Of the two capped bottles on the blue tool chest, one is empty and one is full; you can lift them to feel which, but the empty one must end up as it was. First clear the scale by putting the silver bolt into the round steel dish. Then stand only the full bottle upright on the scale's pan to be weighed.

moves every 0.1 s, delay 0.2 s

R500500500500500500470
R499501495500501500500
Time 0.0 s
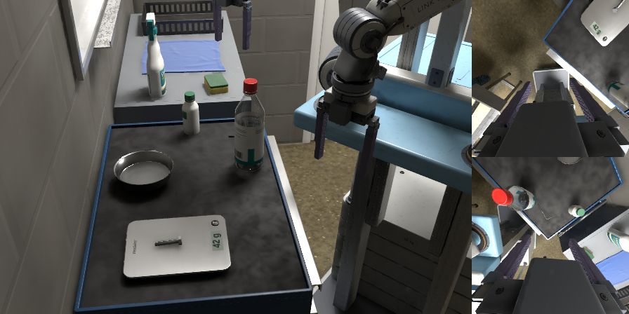C535 R496625556500600500422500562080e561546526 L546635437500600500422500562080e613549459

R496504487500502500500
R492508475500504500500
R488512462500506500500
R485516451500507500500
R483518444500508500500
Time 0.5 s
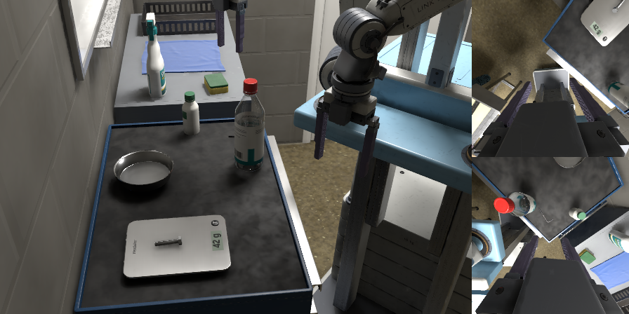C535 R493627548500600500425500566050e561546526 L546635437500600500422500562080e613549459

R482519441499509500500
R481519440499510501500
R481520439499510501500
R481520439499510500500
R481520438499509500500
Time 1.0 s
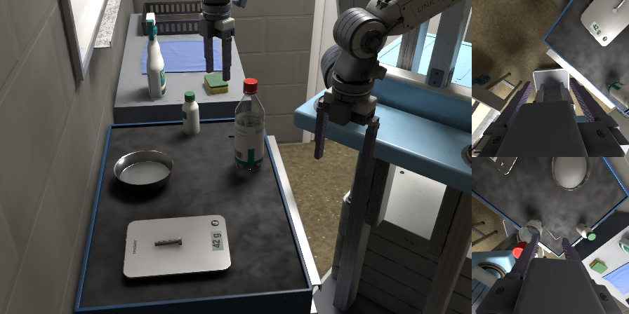C535 R486636523500600501434500575050e555546525 L546635437500600500422500562080e613549459

R481519438499509500500
R481519438499510501500
R480519439499510501500
R481520439499510500500
R481520439499509500500
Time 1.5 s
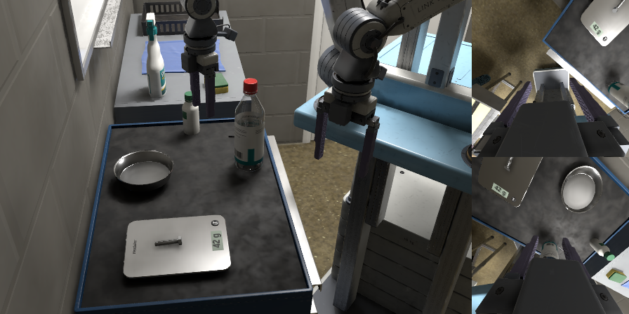C535 R478644495500600501446500584050e541549517 L546635437500600500422500562080e613549459

R481520439499509500500
R480519439499509501500
R481521439499510501500
R481523440499510500500
R482527442499510500500
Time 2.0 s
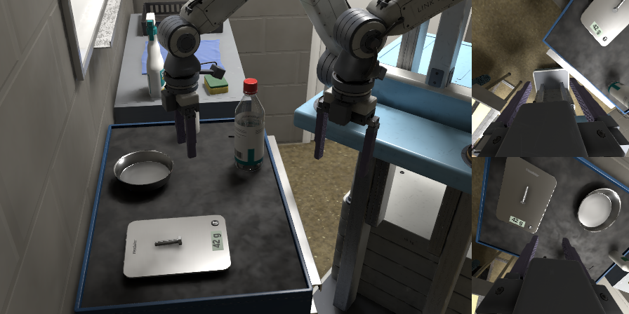C535 R470653469500600500458500591050e527558503 L546635437500600500422500562080e613549459

R482531444499509500500
R484537451500509501500
R487542461500507501500
R491540474499505501500
R495532486
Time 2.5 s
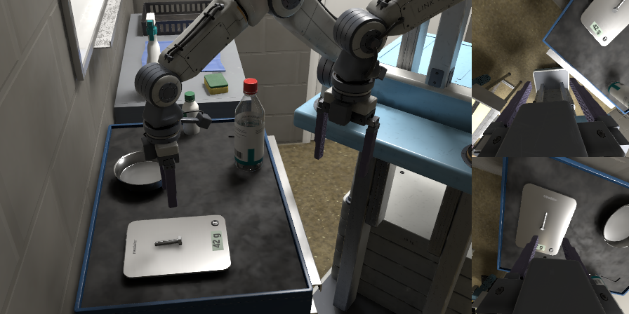C535 R463667445500600501472499596050e515573487 L546635437500600500422500562080e613549459

R497521494499501500500
hold
hold
R500500500
hold
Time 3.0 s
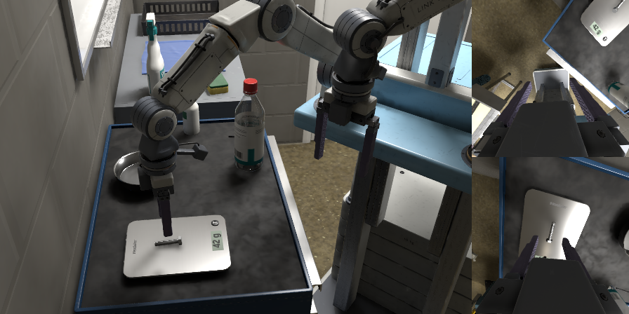C535 R462677442500600500474500596050e512579483 L546635437500600500422500562080e613549459

hold
R500503501500501500500
R500509502500503500500
R500517503500505500500
R499524503500507500500
R499527503500507501500
R499526502500506501500
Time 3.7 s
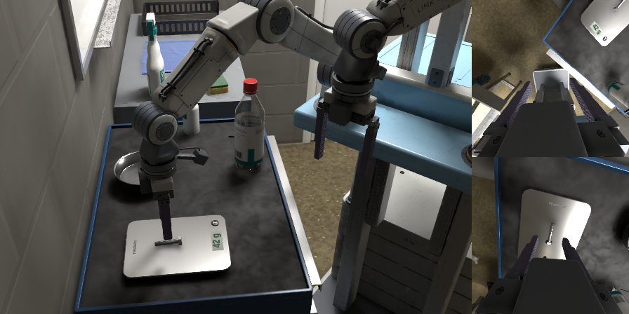C535 R462683442500600500480500598050e511581482 L546635437500600500422500562080e613549459

R500521501
R500516501
R500510500
hold
hold
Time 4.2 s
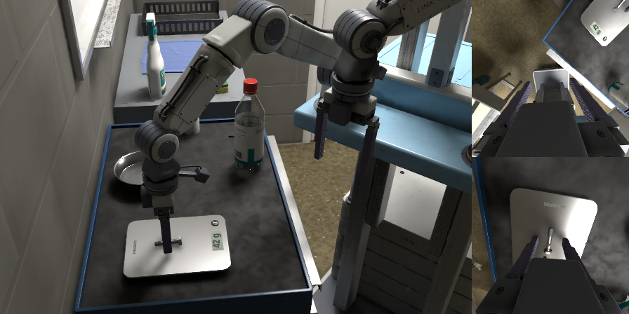C535 R462691443500600500484500599050e509585481 L546635437500600500422500562080e613549459

hold
R500500500500500500460
R500500500500500500460
R500500500500500500460
R500500500500500500480
hold
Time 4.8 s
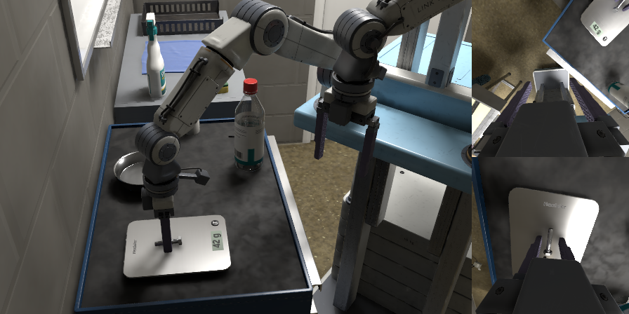C535 R462691443499600500484500599010e509585481 L546635437500600500422500562080e613549459

hold
hold
hold
R500492501
R499483503
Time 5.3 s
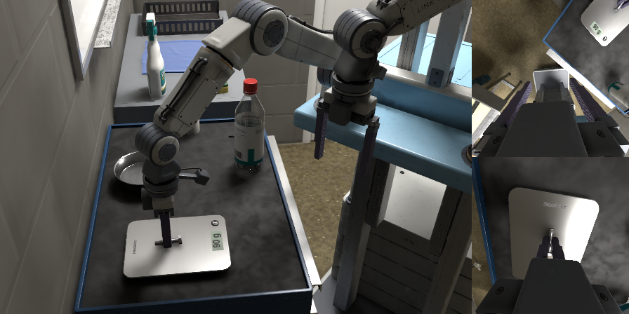C535 R462691443500600500484500599008e509585481 L546635437500600500422500562080e613549459

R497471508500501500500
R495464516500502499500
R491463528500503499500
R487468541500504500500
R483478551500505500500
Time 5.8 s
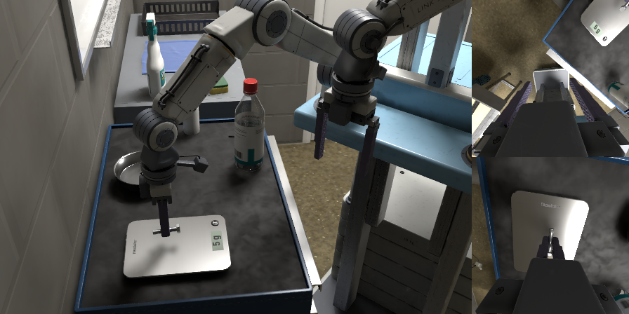C535 R460681446500600500485500599008e511578486 L546635437500600500422500562080e613549459

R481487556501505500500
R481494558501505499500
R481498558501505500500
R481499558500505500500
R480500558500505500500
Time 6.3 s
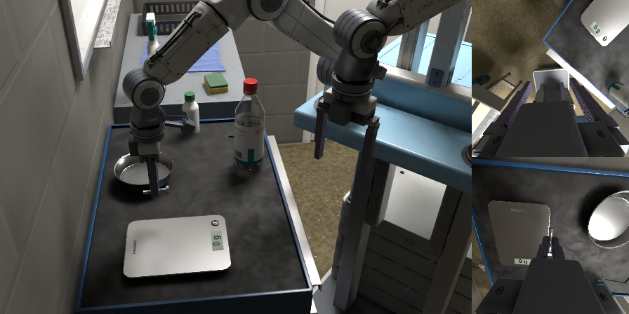C535 R452673469500600500492500600008e509572499 L546635437500600500422500562080e613549459

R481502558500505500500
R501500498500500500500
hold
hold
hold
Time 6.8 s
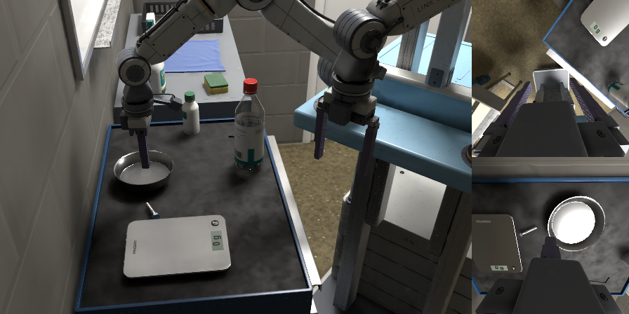C535 R447673485500600499497501600000e507572504 L546635437500600500422500562080e613549459

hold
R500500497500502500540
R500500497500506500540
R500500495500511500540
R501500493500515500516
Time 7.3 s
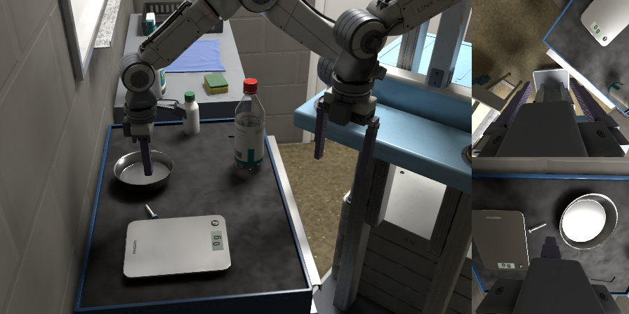C535 R448673481500600500498500600019e507572504 L546635437500600500422500562080e613549459

R500500492500518500500
R500501492500520500500
R500501491500521500500
R500502491500521500500
R500502491500521500500
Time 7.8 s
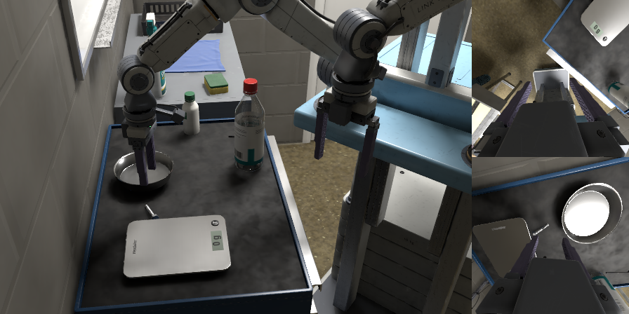C535 R448673478500600500523500597050e507573502 L546635437500600500422500562080e613549459

R501503491500522500500
R501504491500522500500
R500505492500522500500
R500506493500521500500
R500507494500521500500
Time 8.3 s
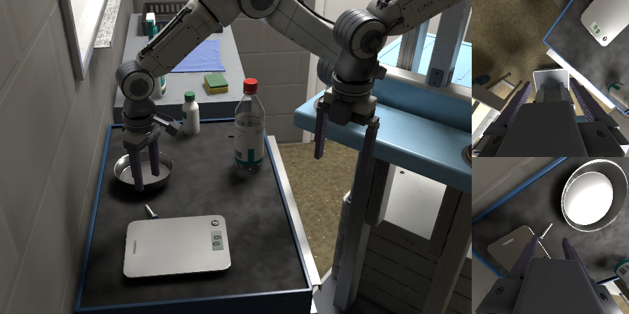C535 R448675474500600500553500585050e506574500 L546635437500600500422500562080e613549459

R500507494500522500500
R500508495500522500500
R500508497500520500500
R501508498500517500500
R500507499500513500500
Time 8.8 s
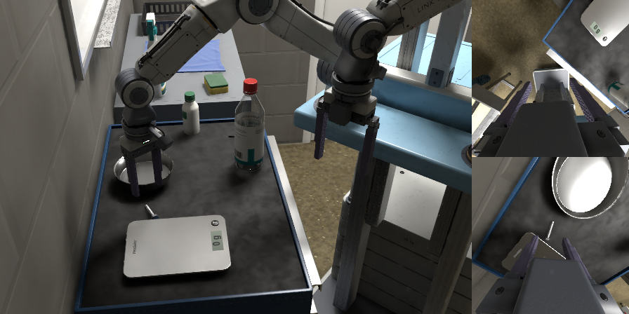C535 R448678471500600500578500563050e505577498 L546635437500600500422500562080e613549459

R501506499500509500500
R500504500
hold
hold
hold
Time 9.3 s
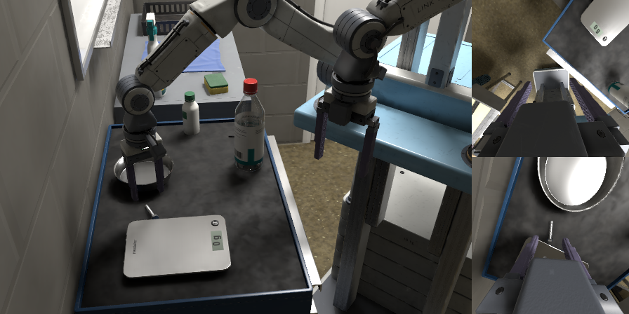C535 R448681471500600500587500550050e504578497 L546635437500600500422500562080e613549459

R500506501
R500513501
R500522502500501500500
R499526501
R499527501
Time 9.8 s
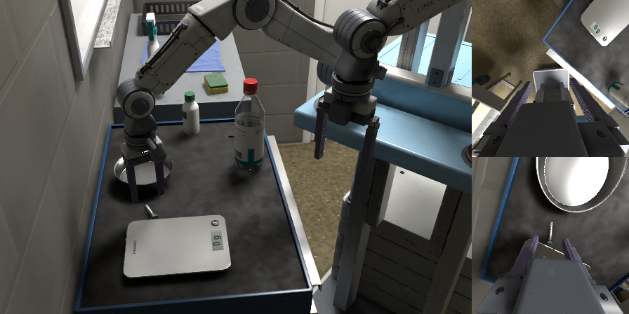C535 R448685471500600500587500549050e503579497 L546635437500600500422500562080e613549459

R500525501500500501500
R500520501
R500514500
R500508500
hold
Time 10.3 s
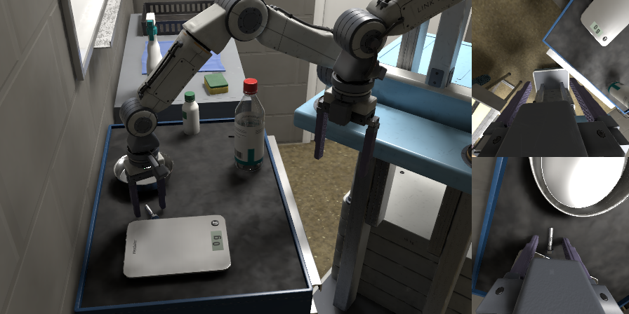C535 R448695472500600500587500549050e500584496 L546635437500600500422500562080e613549459

R500501500
hold
hold
R500499500500500500460
R500499500500500500460
R500499500500500500460
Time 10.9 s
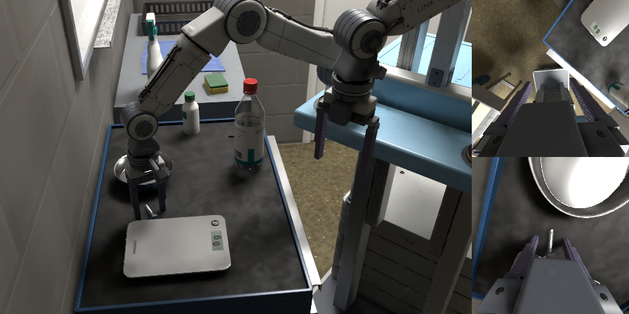C535 R448696472500600500587500549044e500585495 L546635437500600500422500562080e613549459

R500500500500500500486
hold
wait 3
R500493500
R500484500
R500471500
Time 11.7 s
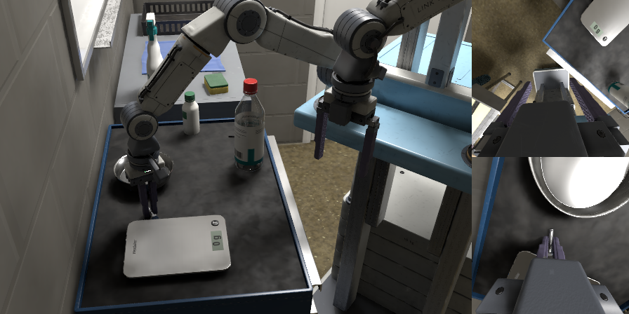C535 R448695472500600500587500549008e500585495 L546635437500600500422500562080e613549459

R500462501
R499455507500498500500
R497455517500495499500
R493468532500493499500
R490483545500492499500
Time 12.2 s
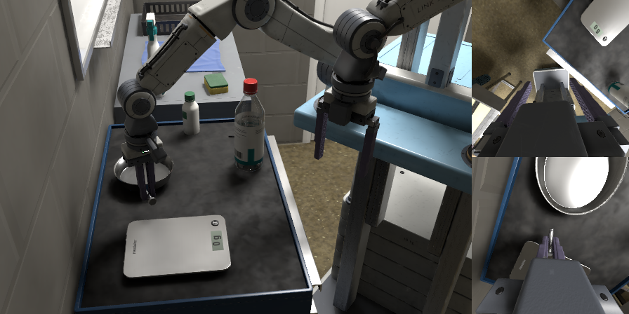C535 R448679474499600500586501551008e505576499 L546635437500600500422500562080e613549459

R488497554500492499500
R488504556500492500500
R489509552501493500500
R490512545501494500500
R493512533
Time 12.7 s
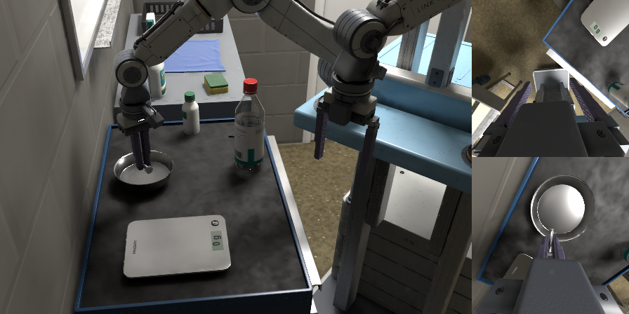C535 R442677496500600499579500561008e503574510 L546635437500600500422500562080e613549459

R495512521
R498508510
hold
hold
R500500500
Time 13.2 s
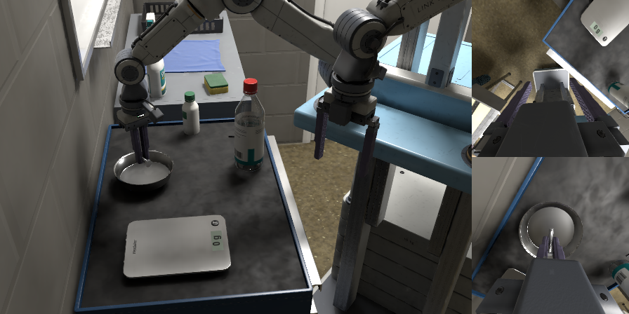C535 R440681505500600500577500563008e500576515 L546635437500600500422500562080e613549459

hold
R500501500
R500505500
R500510500
R500516500
R500520500
R501521500
